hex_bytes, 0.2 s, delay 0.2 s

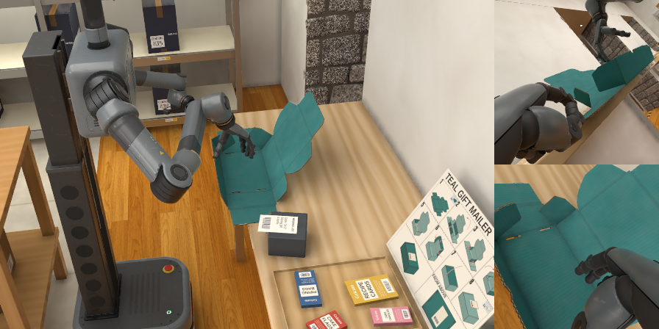R -85 1095 1628, -21 97 -12, 81 24 54, 96, tips 17 -13 122, 29 106 123, 6 107 124, -18 107 121. L -190 1227 2025, 53 68 -51, -49 73 47, 0, tips 35 -77 94, 30 -110 120, 6 -40 65, -13 -38 59. Base. Camera 2021, -2 57 82, 100 3 0

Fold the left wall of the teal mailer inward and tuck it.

8987CC89887E8749970008008008007FB7F680C800800800800800800800800800800800800FFF800800800800800800800800800800800800800800800
